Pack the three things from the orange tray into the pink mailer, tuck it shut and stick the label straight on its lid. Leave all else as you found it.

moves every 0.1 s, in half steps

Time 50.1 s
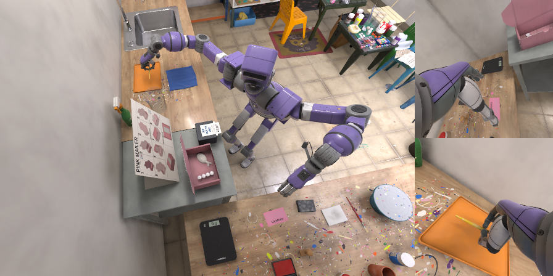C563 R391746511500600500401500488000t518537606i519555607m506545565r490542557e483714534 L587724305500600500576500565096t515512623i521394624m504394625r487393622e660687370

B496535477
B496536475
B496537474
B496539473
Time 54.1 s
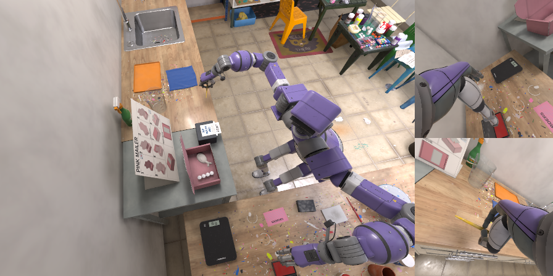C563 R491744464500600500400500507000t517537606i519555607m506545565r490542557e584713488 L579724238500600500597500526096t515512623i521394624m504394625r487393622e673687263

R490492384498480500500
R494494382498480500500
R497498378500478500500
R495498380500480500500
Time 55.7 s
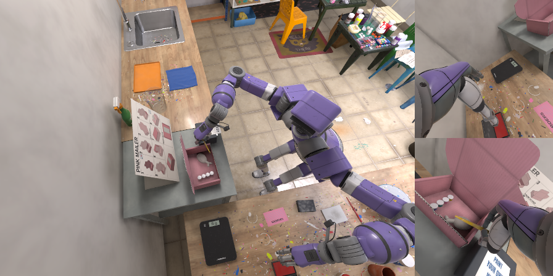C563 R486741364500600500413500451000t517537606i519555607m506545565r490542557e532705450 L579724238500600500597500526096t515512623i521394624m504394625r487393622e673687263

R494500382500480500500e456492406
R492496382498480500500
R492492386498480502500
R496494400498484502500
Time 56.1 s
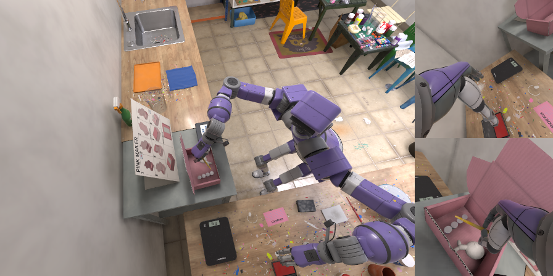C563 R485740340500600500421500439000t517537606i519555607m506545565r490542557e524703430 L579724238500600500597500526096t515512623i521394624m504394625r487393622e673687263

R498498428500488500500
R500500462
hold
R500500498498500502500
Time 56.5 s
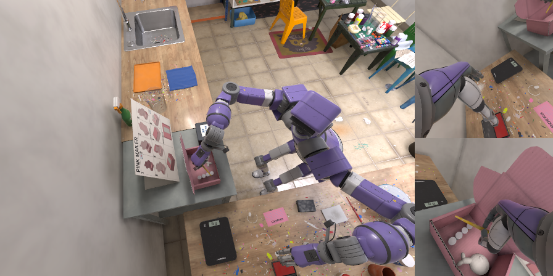C563 R485740333501600500423501436000t517537606i519555607m506545565r490542557e523703421 L579724238500600500597500526096t515512623i521394624m504394625r487393622e673687263

hold
R500500500
hold
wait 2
R498500502
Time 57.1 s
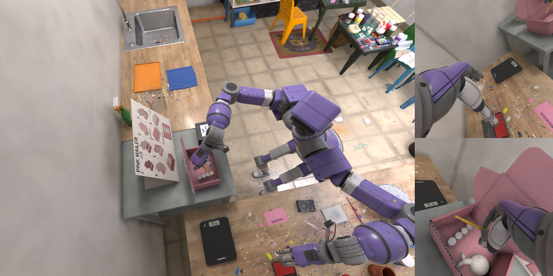C563 R485740333500600500423500436000t517537606i519555607m506545565r490542557e523704421 L579724238500600500597500526096t515512623i521394624m504394625r487393622e673687263

hold
hold
hold
R500528498
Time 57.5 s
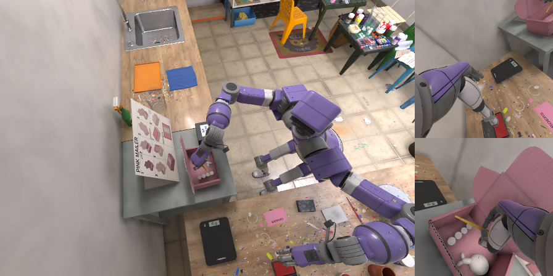C563 R484740333500600500423500436000t517537606i519555607m506545565r490542557e523704421 L579724238500600500597500526096t515512623i521394624m504394625r487393622e673687263

R498558496e498520502
R500580496
R502578498
R504576500
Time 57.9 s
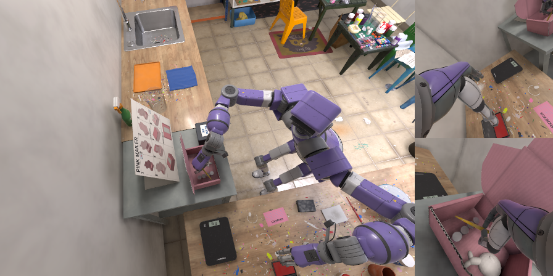C563 R484756332500600500423500436000t517537606i519555607m506545565r490542557e522710421 L579724238500600500597500526096t515512623i521394624m504394625r487393622e673687263

R504560502
R502546504
R500534502t500502500i500497498
R498518500t500501500i500499499
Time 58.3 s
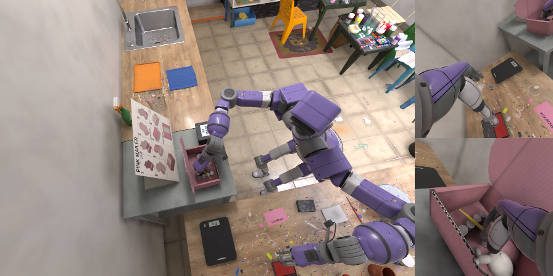C563 R485764333500600499423499436000t517536606i519555607m506545565r490542557e522715422 L579724238500600500597500526096t515512623i521394624m504394625r487393622e673687263

Rt501500500i500501500
Rt500499500
Rt501498500i500502500
Rt501497501i500503501
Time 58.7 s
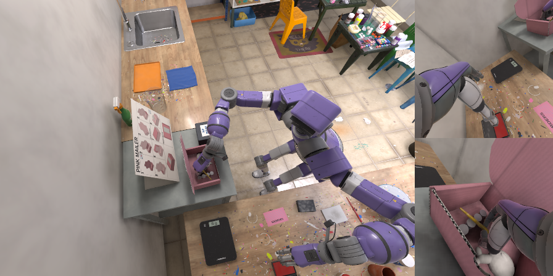C563 R485765333500600500423500436002t517534606i519557607m506545565r490542557e522716422 L579724238500600500597500526096t515512623i521394624m504394625r487393622e673687263

R500502500t500495500i499507500m500500502r500500501
Rt500495501m500499505r500499505
Rt500499500i499504500m500499507r500499505
Rm500500506r500499506
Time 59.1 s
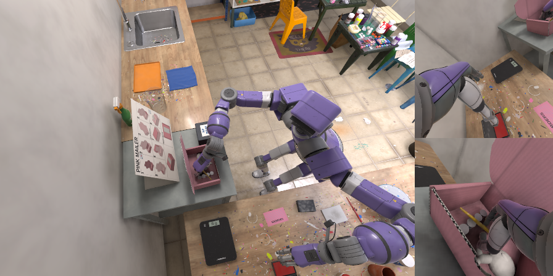C563 R485765333500600500423500436008t517530607i518563607m506543571r490541562e522716422 L579724238500600500597500526096t515512623i521394624m504394625r487393622e673687263

Rm500500504r500499504
Rr500499503
Rm500500502
Rm500500501r500500501
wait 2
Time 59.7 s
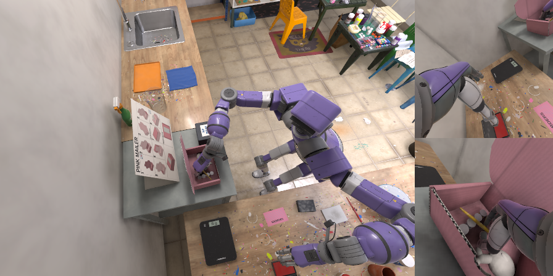C563 R485765333500600500423500436008t518531606i518564607m506543574r490540566e522716422 L579724238500600500597500526096t515512623i521394624m504394625r487393622e673687263

R500472500
R500442498e500466498
R498420500e500456496
R500414504e502454500
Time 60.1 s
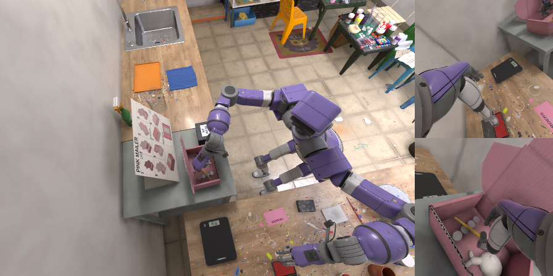C563 R484753333500600500423500436008t518531606i518564607m506543574r490540566e522710422 L579725238500600500597500526096t515512623i521394624m504394625r487393622e673687263

R521412508e505454510
R543410512
R552428513
R543442512
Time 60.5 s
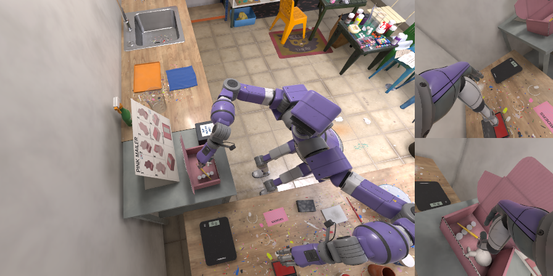C563 R493736335500600500423499436008t518531606i518564607m506543574r490540566e524702424 L579724238500600500597500526096t515512623i521394624m504394625r487393622e673687263

R523470508
R506490503
hold
hold
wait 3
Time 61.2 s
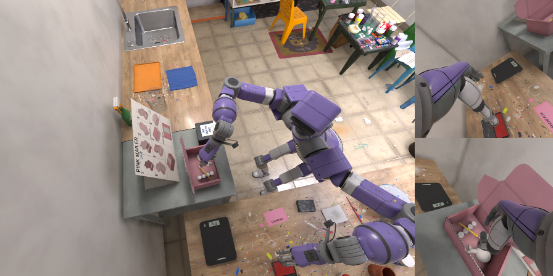C563 R494734336500600500423500436008t518531606i518564607m506543574r490540566e524700425 L579724238500600500597500526096t515512623i521394624m504394625r487393622e673687263

R500502498
hold
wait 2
Rt500499502i499501503m500500501
Rt501493508i499509511m499501511r500499505
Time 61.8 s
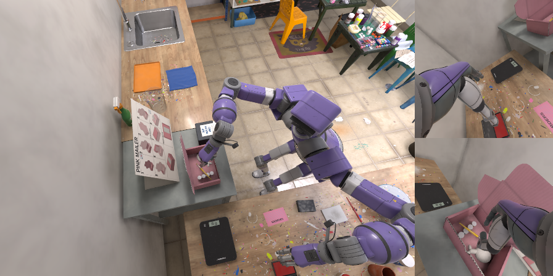C563 R494734336500600500423500436009t518530608i517565610m506543575r490540566e524700425 L579724238500600500597500526096t515512623i521394624m504394625r487393622e673687263

Rt501479517i497525517m498510532r499502526
Rt500465515i500534512m497538546r498529551
Rt498468508i501529504m498559537r498557548
Rt498480500i505515499m500550516r499557526
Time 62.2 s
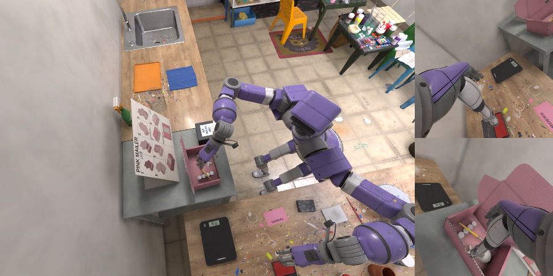C563 R494734336500600500423500436088t517493625i517603625m503590626r488580623e524700425 L579724238500600500597500526096t515512623i521394624m504394625r487393622e673687263

Rt498491498i505506499m501524501r499538504
Ri503502500m501509499r500517498
hold
Rr500503499
hold
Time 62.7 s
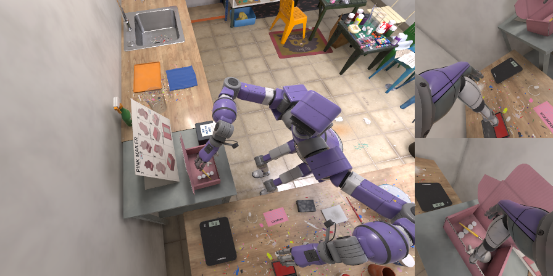C563 R494734336500600500423500436096t516488623i521606624m504606625r488606622e524700425 L579724238500600500597500526096t515512623i521394624m504394625r487393622e673687263

hold
R495492533492506497500t499504501i500495501m500495500r500495500 L471498515506500501500t500498501i500501501m500501500r500502500
R487486568483510492500t499507501i500493501m500492500r500492500 L441494532513498505500t500490503i500505502m500503501r500506500
R477482605477516488500t500509501i500493501m500488500r500488500e531518607 L409492550519498506500t500496501i500504501m500505500r500505500
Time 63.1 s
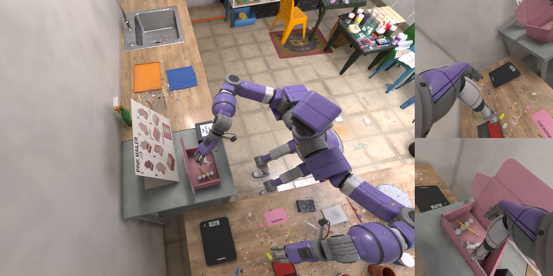C563 R493732344503600492420498440091t515494624i521599625m504600625r488600622e525701433 L571724243498600506596500527095t515507625i521398625m504396626r488397622e669687259

R473482626472520487500t500509500i500493500m500488500r500488500e545522624 L393490555523498508500t500495501i500506501r500505500
R471478628470520487500t500511500i500489500m500488500r500488500e555524621 L393492553525498507500t500497500i500505500m500504500r500505500
R475480621472520487500t500513500i500489500m500489500r500489500e557524601 L399492551523498508500i500504500m500505500r500505500
R476480599477516488500t500513500i500488500m500488500r500488500e548514575 L416492541519498506500t500498500i500503500r500505500
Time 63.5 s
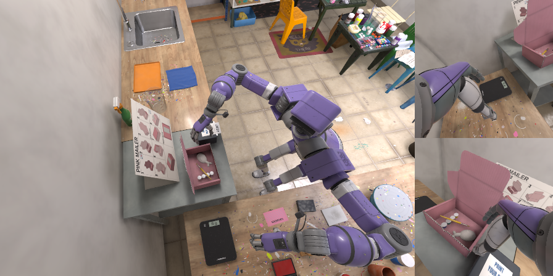C563 R488728369509595471412494453063t515508624i521587625m504584625r488584622e536706456 L549722254494597523596500528085t515503625i521404626m504402626r488403622e650694247

R479484573483512490500t500512500i500488500m500490500r500490500 L437494531515498506500t500498500i500504500m500504500r500504500
R481488552487510491500t500504500i500494500m500495500r500495500 L450492523511498505500t500498500m500505500r500503500
R483490550487510493500t500503500i500495500m500497500r500497500 L452490523509498505500t500498500
R481490550487508495500t500499500i500499500m499500500r500498500 L450492525509500505500t500498500i500501500m500503500r500501500
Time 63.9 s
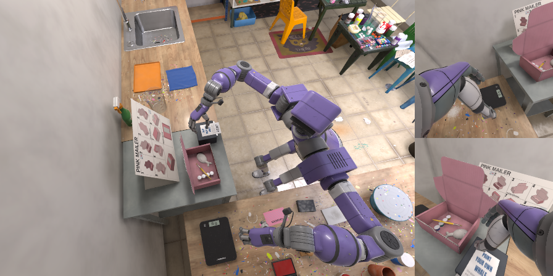C563 R484725380512591461409495460047t515515624i521577626m504577625r488577622e543708465 L538720260491595530596500529078t515500625i521408626m504407625r488407622e640692245

R459484553483512492500t500504500i500497500m500498500r500498500 L433490533515500506500i500503500m500505500r500504500
R425470550474518487500i500497500m500498500 L408486544521498508500t500498500i500504500m500505500r500505500
R402464524468524485500 L389488554525496507500t500493500m500505500r500505500
R397466481466524483500t500507499i500495499m500497499 L385492556525496509500t500491500i500504500m500505500r500505500
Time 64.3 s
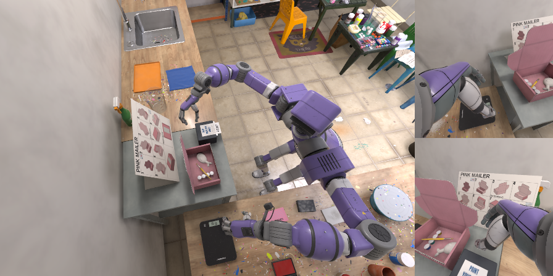C563 R468719387514581443404497473041t515519624i521574625m504575625r488575622e542709464 L519718270487589543595499530068t515495625i521412626m504413625r488412621e626679248

R416474448470522487500t500501500i500499500m500499500e452490441 L385494554525498511500t500492499i500504500m500505500r500505500
R439482438475518491500i500501500 L381494555527498511500t500493499i500504500m500505500r500505500
R465490455485512495500 L379496555525496509500t500492500i500508500m500505500r500505500
R486498479 L381494555525496509500t500496500i500505500m500505500r500505500
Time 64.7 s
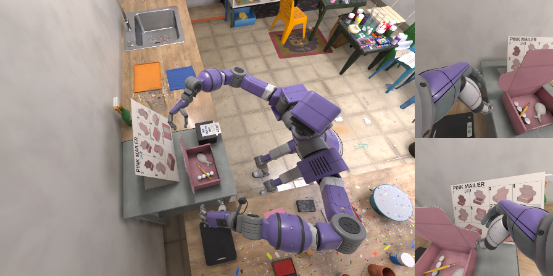C563 R457715376512571430401500483039t515520624i521574625m504574625r488575622e534708454 L494716282481579558595499532051t515485625i521419626m504419626r488419622e604676253

L395492549523496510500t500497500i500504500m500505500r500505500e408528522
L419492537519496508500t500497500i500505500m500505500r500505500e431536513
L450492523511498507500t499500500i500502500m500501500e458528506
L477496510t500490499i500506499m500503499
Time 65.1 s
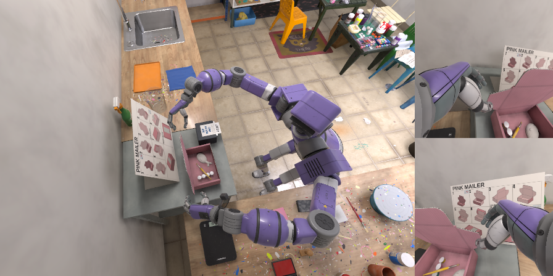C563 R457715376512571430401500483039t515520624i521574625m504574625r488575622e534708454 L480715289477571567595499533044t515483625i521423626m504424626r488424622e589682257

Lt500498500i500503500m500501500r500501500
Lt501493499i500505499m500503499
Lt500503500i500499500m500501500
Li500499500
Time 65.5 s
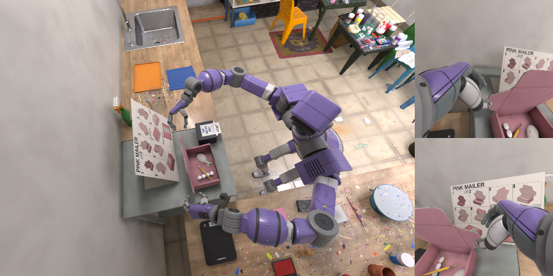C563 R457715376512571430401500483039t515520624i521574625m504574625r488575622e534708454 L479715289477571567594500533037t515478624i521427625m504426625r488425622e588682257

R500502496 L500504502m500499500
R501514486 L495516515m500499500
R501528474 L489530527
R502534466 L487536533
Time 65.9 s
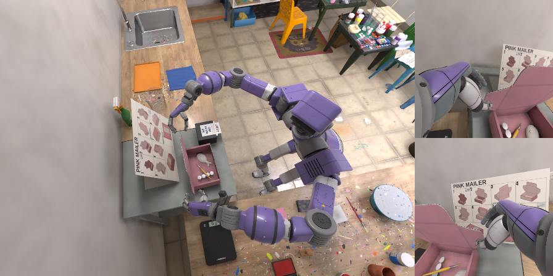C563 R457719373512571430401500483040t515520624i521574625m504574625r488575622e533709453 L478719292477571567594500533040t515481624i521426625m504426625r488425622e587682257

R503532468 L491534531500498500500
R505528469 L493530527
R505526475 L492526523e486512503
R502516484 L495516515
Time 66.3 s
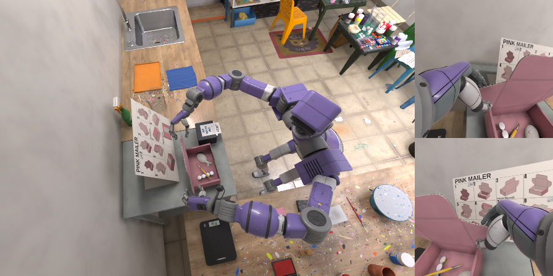C563 R458725367512571430401500483040t515520624i521574625m504574625r488575622e532711451 L476725298476571566594500534040t515481624i521426625m504425625r488425622e584683259

L498506504
hold
Rt500503500i500497500m500497500r500496500 Lt500497500i500503500m500503500r500503500
Rt500505500i500495500m500495500r500495500 Lt500495500i500505500m500504500r500505500
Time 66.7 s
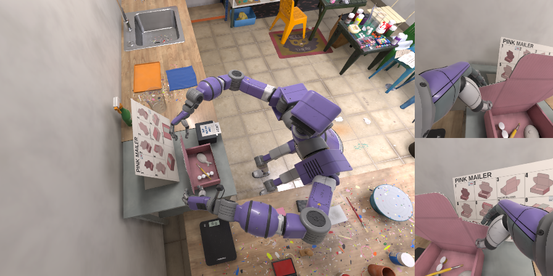C563 R458725367512571430401500483036t515521624i521572625m504572625r488573622e532712451 L476725298476571566594500534037t515479624i521428625m504427625r488427622e584684259

R500500500m500495500r500495500 Lm500504500r500505500
Rt500504500i500495500m500495500r500495500 Lt500496500i500505500m500504500r500505500
Rt500504500i500495500m500495500r500495500 Lt500497500i500505500m500504500r500505500
Ri500495500m500495500r500495500 Lt500497500i500505500m500504500r500505500
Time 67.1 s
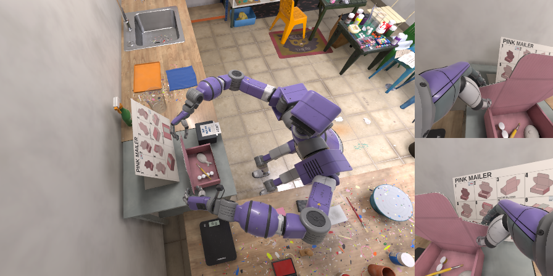C563 R458725367512571430401500483025t515527624i521566625m504566625r488566622e532712451 L476725298476571566594500534026t515474624i521434625m504432625r488433622e584684259

Rt500504500i500495500m500495500r500495500 Lt500497500i500505500m500504500r500505500
Rt500504500i500495500m500495500r500495500 Lt500496500i500505500m500504500r500505500
Rt500504500i500495500m500495500r500495500 Lt500496500i500505500m500504500r500505500
Rt500504500i500495500m500495500r500495500 Lt500496500i500505500m500504500r500505500
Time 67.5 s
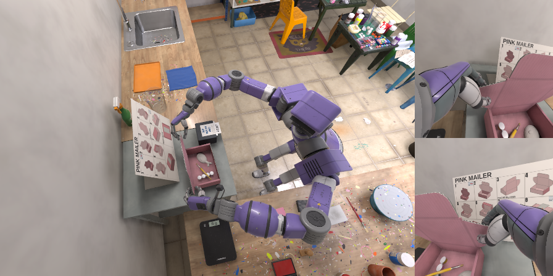C563 R458725367512571430401500483014t515531624i521560625m504559625r488560622e532712451 L476725298476571566594500534016t515470624i521440625m504437625r488440622e584684259

Rt500504500i500495500m500495500r500495500 Lt500496500i500505500m500504500r500505500
Rt500504500i500495500m500495500r500494500 Lt500496500i500505500m500504500r500505500
Rt500504500i500494500m500495500r500494500 Lt499496500i500505500m500504500r500505500
Rt500505500i500494500m500495500r500495500 Lt499496500i500506500m500504500r500505500
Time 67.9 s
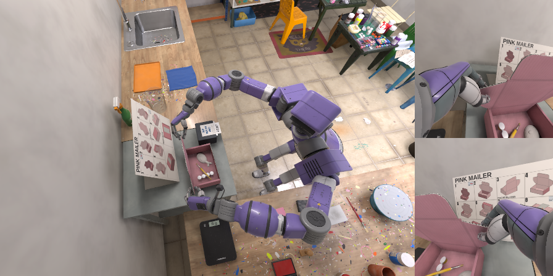C563 R458725367512571430401500483003t515535625i521553626m504553626r488553622e532712451 L476725298476571566594500534006t515465624i521446626m504442625r488446622e584684259

Rt500505500 Lt500496500m500504500r500504500
Rt500508497i500495497m500498498r500498499 Lt500496500m500504500r500500499
Rt502521491i499489494m500495496r501496498 Lt501500500m500504500
Rt504532484i499484491m500492495r501494497 Lt500498499i500504499m500499500r500501500
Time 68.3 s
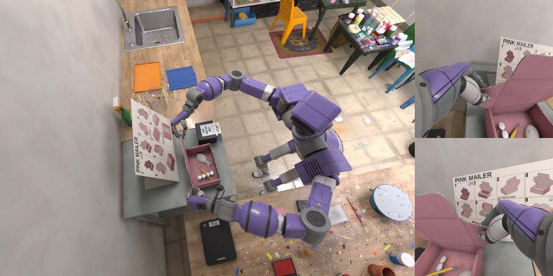C563 R458725367512571430401500483000t515538624i520551625m504552625r488552622e532712451 L476725298476571566594500534001t515464625i521448626m504447625r488446621e584684259

Rt504532483i499483491m501491495 Lt501484494i499512495m500502498r500501500
Rt504532484i499482491m501490495 Lt503472488i498518492m500506497r500503499
Rt504531484i500481491 Lt504466483i497522489m500508496r501505498
hold
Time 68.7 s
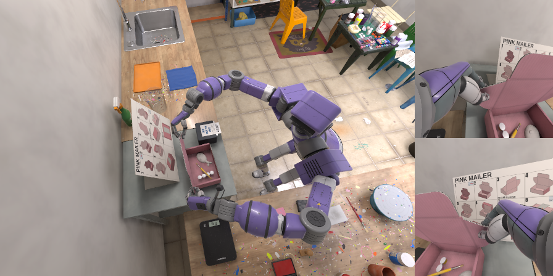C563 R458725367512571430401500483000t516539624i521551625m504551625r488551621e532712451 L476725298476571566594500534000t515461624i522449626m504448624r488448621e584684259

Li497523489m501507496r501505498
hold
hold
hold
R508500501500514498500 L509500505500486500500
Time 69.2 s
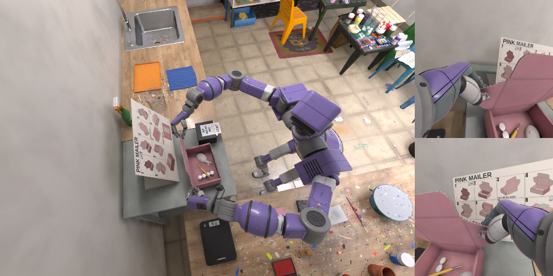C563 R458725367512571430401500483000t516539624i521550625m504551625r488551621e532712451 L476725298476571566594500534000t515461624i521450626m505448624r488448621e584684259

R516500502500526498500 L519500510500472500500
R520498502500526500500 L524500514500470500500e517406550
R516498498500520500500 L519500510500476498500e511434543
R512498495500518500500 L511502507500480498500e509464525
